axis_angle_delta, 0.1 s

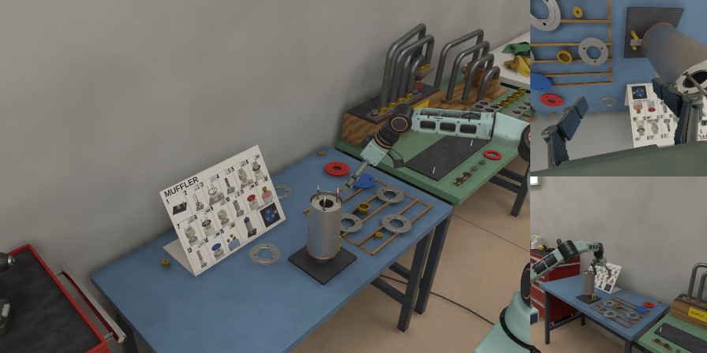R 660 -73 261, 41 12 -90, -27 96 0, 121. Base. Camera -68 1009 1144, 60 -57 -57, -69 -73 0

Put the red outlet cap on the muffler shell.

position: 3.2 -2.7 -3.4; rotation: -0.13 -0.70 -0.71 2.1
base: 0.0 0.0 0.0
